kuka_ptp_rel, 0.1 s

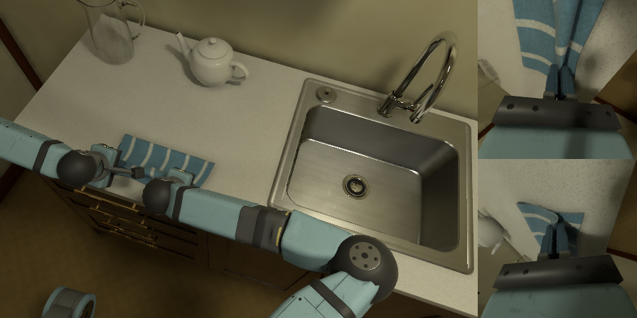R joints 96 34 -111 120 -129 74 8, 551 -133 32, 54 -3 -84, -84 3 -54, 4. L joints 89 26 -103 115 50 -79 4, 550 58 32, 54 -2 -84, -84 4 -54, 5. Torso joints 257. Camera 232 -321 840, 48 9 -87, 31 -95 7

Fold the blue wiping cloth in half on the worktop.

R: PTP_REL {A1 0.02, A2 0.01, A3 0.04, A4 0.00, A5 0.13, A6 0.01, A7 -0.06}
R: GRIP(33.9)
L: PTP_REL {A1 -0.02, A2 0.00, A3 0.01, A4 -0.02, A5 0.05, A6 0.01, A7 -0.02}
L: GRIP(33.7)
